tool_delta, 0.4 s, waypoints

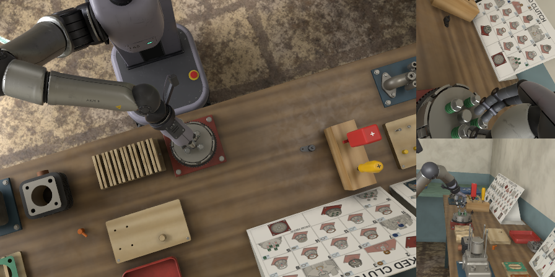R -60 981 120, 0 100 0, 73 0 -69, 15, tips 13 27 103, 20 54 105, 5 55 104, -8 34 55. Base. Camera 1122, 0 99 11, 100 0 0

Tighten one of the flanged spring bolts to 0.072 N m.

R525516491500500457501t500497501i500501501m500500501r500500500 B500500500
